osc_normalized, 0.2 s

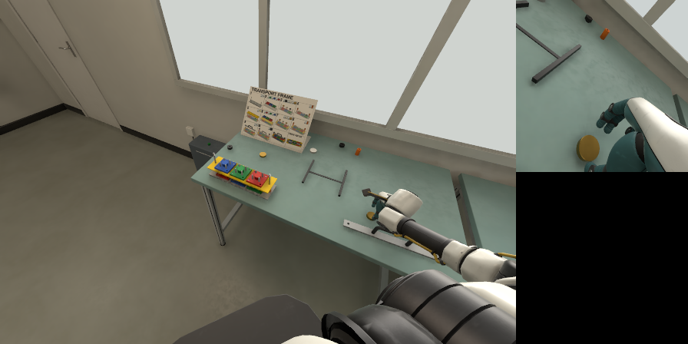R 306 -660 865, 0 0 -100, 64 -77 0, 51, tips 15 14 124, 24 79 125, 6 79 126, -10 40 66, -22 39 59. Base. Head -22 45. Camera 65 -37 1558, 66 -26 -71, -37 -93 0

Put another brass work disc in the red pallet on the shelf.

[0.002, -0.002, -0.111, -0.011, 0.004, -0.014, -0.05, 0.000, 0.000, 0.000, 0.000, 0.000, 0.000, 0.000, 0.000, 0.000, 0.000, 0.000, 0.000, 0.000, 0.000, 0.000, 0.000, 0.000, 0.000, 0.000, 0.000]
